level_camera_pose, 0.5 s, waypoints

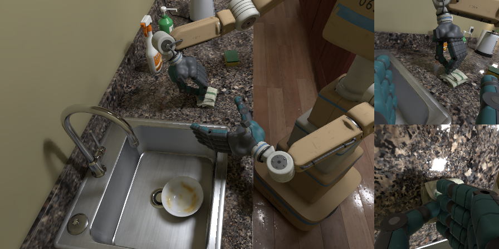R -10 727 795, 43 90 0, 90 -43 -1, 0, tips 0 -8 177, 43 10 182, 14 10 182, -14 10 182, -43 10 182. L 63 660 567, -57 11 81, 78 -23 58, 156, tips 0 97 180, 43 -93 183, 14 -93 183, -14 -93 183, -43 -93 183. Camera 1650, -6 77 64, 100 8 0
R497682449543590500590457499000t500500500i500500500m500500500r500500500l500500500 L516665392443511581578477558156t500500500i500500500m500500500r500500500l500500500

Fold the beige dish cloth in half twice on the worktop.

R499682447544590504590456507000t500512495i500493497m500493497r500493497l500493497
